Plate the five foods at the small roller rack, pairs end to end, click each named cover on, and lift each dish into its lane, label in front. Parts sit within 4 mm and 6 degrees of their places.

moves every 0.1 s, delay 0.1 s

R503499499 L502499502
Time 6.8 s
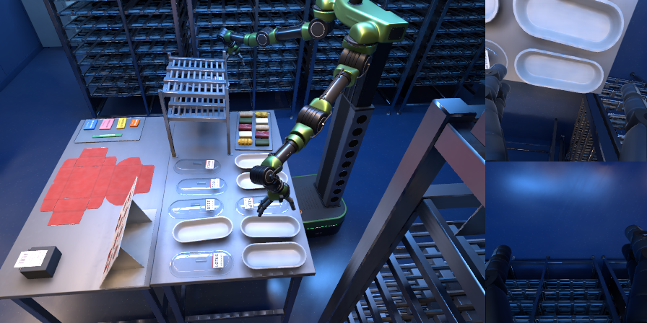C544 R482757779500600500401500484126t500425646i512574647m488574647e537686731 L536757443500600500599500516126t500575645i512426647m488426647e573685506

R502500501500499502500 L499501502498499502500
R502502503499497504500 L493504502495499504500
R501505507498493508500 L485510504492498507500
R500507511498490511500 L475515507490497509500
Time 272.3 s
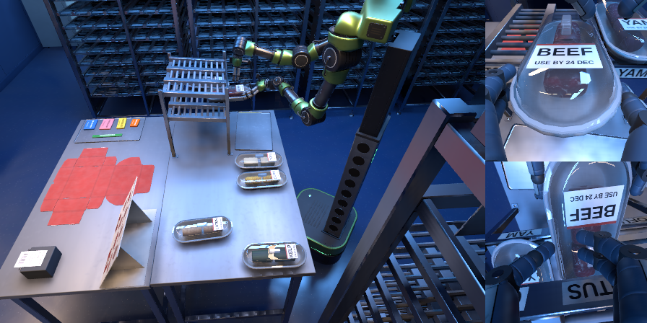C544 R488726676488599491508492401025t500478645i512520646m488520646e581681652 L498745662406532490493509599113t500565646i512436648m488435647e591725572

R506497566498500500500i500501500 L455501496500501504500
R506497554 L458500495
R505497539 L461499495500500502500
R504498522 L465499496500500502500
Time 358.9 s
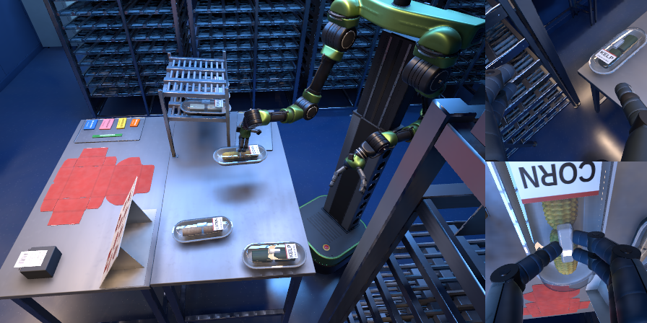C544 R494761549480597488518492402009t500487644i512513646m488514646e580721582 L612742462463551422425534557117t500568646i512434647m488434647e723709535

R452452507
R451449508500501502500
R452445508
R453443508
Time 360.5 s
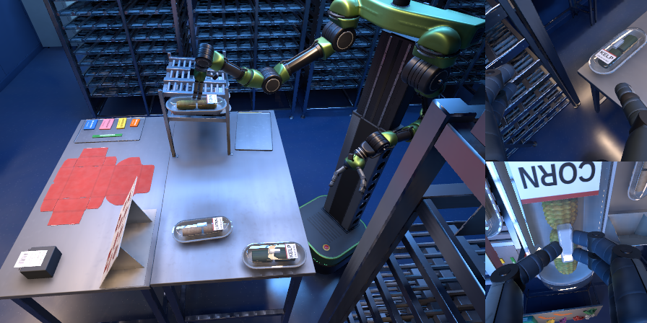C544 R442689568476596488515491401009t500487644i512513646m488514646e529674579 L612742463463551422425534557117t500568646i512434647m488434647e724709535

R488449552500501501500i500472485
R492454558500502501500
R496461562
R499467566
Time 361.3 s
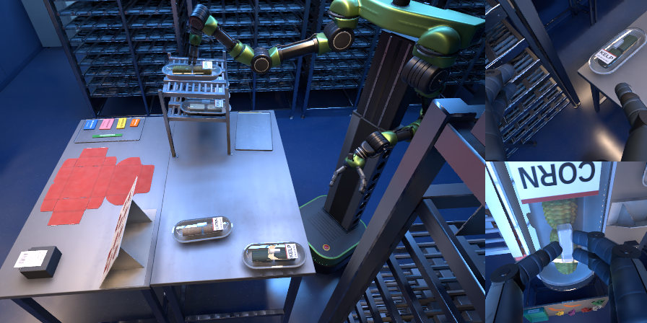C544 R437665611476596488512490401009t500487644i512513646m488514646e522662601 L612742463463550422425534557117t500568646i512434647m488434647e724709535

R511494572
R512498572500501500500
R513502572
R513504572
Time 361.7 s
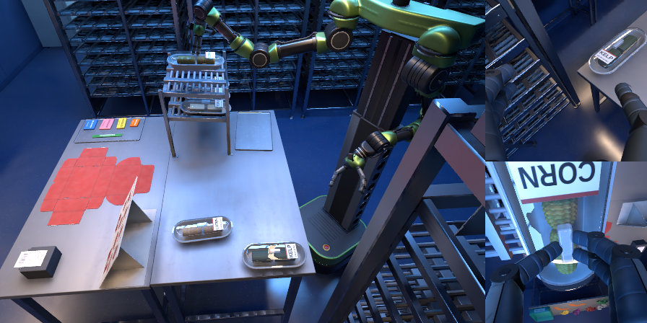C544 R440665634476596487511490401009t500487644i512513646m488514646e523662614 L612742463463550422425534557117t500568646i512434647m488434647e724709535

R514507571
R514509571
R515511570501501500500
R515513570
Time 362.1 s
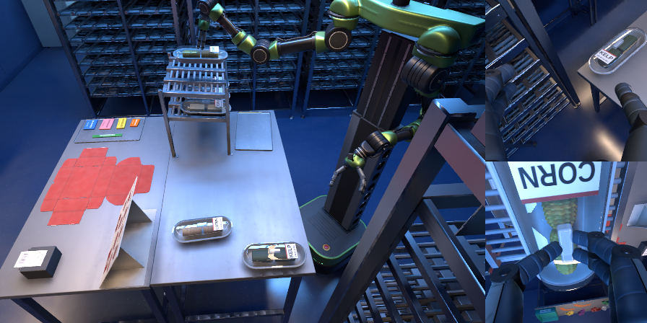C544 R443668655476596487511490401009t500487644i512513646m488514646e526664627 L612742463463550422425534557117t500568646i512434647m488434647e724709535

R516513568
R516514565500501500500
R514513559
R513512552
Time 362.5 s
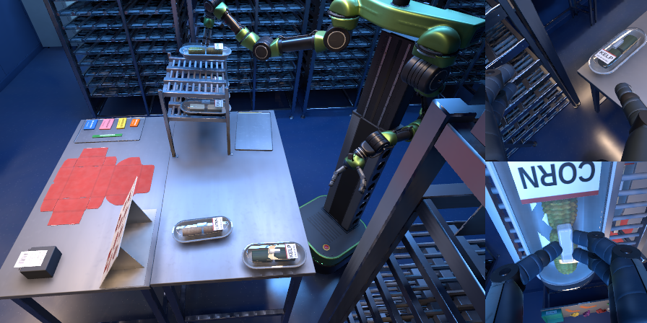C544 R447673677477596488510490401009t500487644i512513646m488514646e530663638 L612742463463550422425534557117t500568646i512434647m488434647e723709535

R511509542
R509507533
R507503523
R506501515
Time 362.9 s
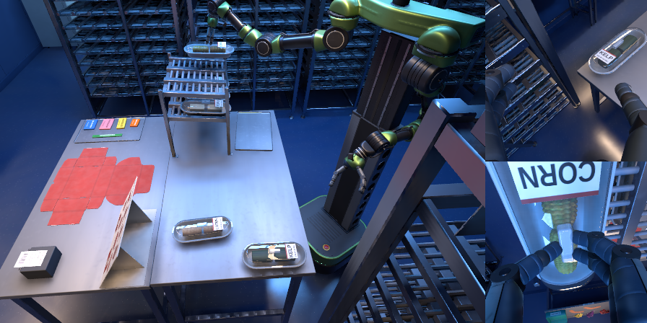C544 R450678692477596488510490401009t500487644i512513646m488514646e533662645 L612742463463550422425534557117t500568646i512434647m488434647e723709535

R505499508
hold
hold
hold
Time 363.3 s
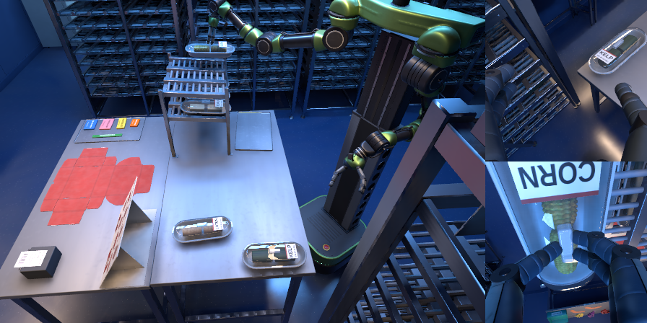C544 R451678694476596488510490401009t500487644i512513646m488514646e533662646 L612742463464550422425534557117t500568646i512434647m488434647e723709535

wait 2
R503496499
R504495499
hold
Ri500471484
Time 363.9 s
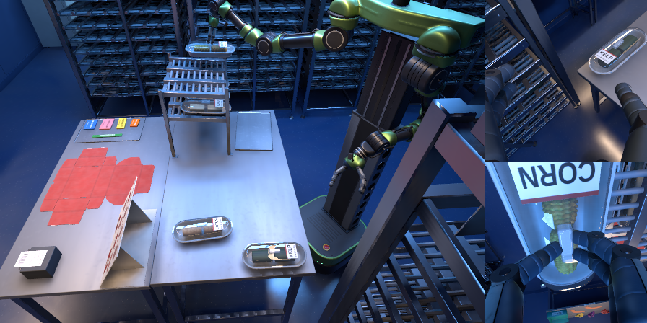C544 R451678694476596488510490401009t500487644i512513646m488514646e533662646 L612742463464550422425534557117t500568646i512434647m488434647e723709535

R503497499
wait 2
R498502499499500501500
R492507498
R483515497499500502500
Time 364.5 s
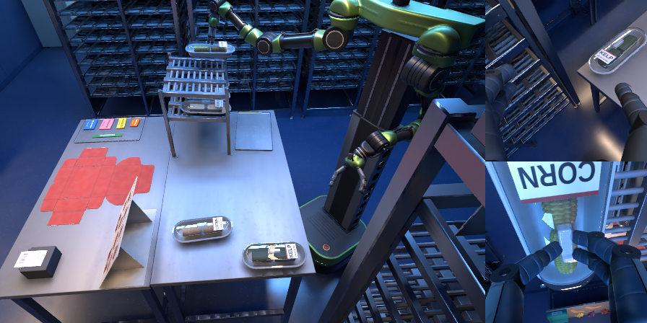C544 R450679694476596487510489401009t500487644i512513646m488514646e533662646 L612742463464550422425534557117t500568646i512434647m488434647e723709535

R476522496499501503500
R475528496498501503500
R479530497
R488526498499500502500
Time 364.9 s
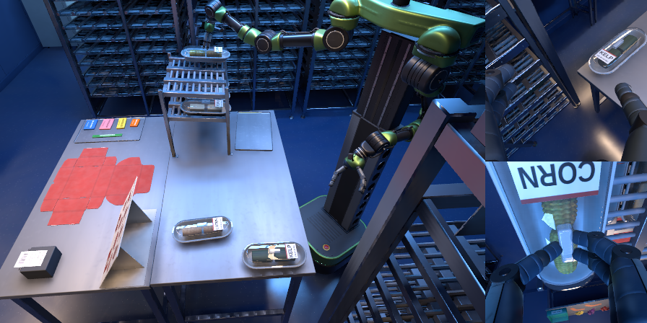C544 R441689693474595485509488401009t500487644i512513646m488514646e531658644 L612742463464551422425534557117t500568646i512434647m488434647e723709535

R497520499
R503515499
R505511499t500523489i500477489m500483493
Rt500508497i500492497m500494498
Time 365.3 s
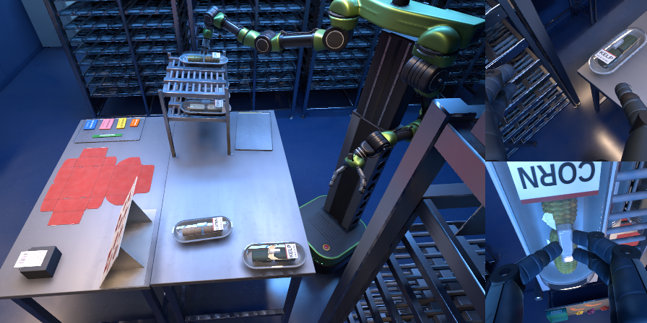C544 R440695693473595485510488401010t500487644i512513646m488514646e532660644 L612742463464550422425534557117t500568646i512434647m488434647e723709535

R504502499t500499500i500501500m500501500
Rt500498500i500502500m500502500
Rt500497500i500503500m500503500
Rt500496500i500504500m500504500
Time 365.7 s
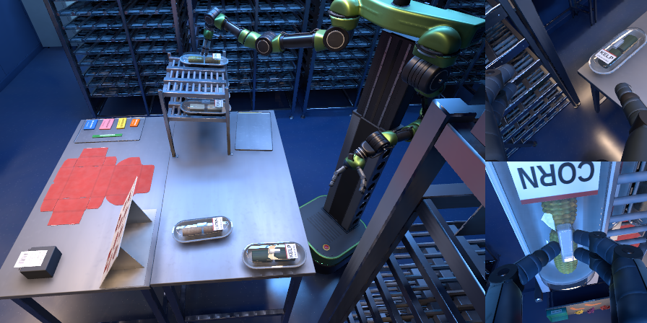C544 R441695693473595486510488401014t500485644i512516647m488517647e532661644 L612742463463550422425534557117t500568646i512434647m488434647e723709535

Rt500493501i500505500m500504500
Rt500492501
Rt500491502
Rt500492502m500501500
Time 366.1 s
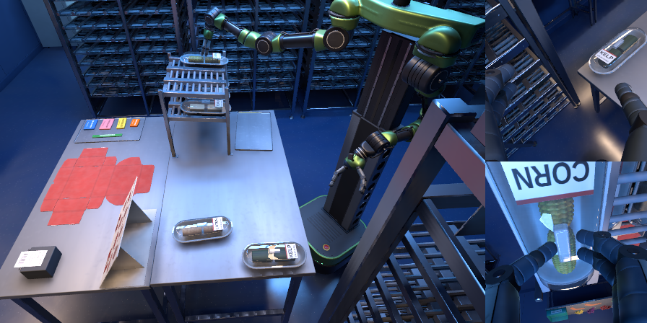C544 R441695693473595486510488401025t500479645i512521647m488520647e532661644 L612742463463550422425534557117t500568646i512434647m488434647e723709535

Rt500493502
R502500500
R501499500
R501497500
R502496500
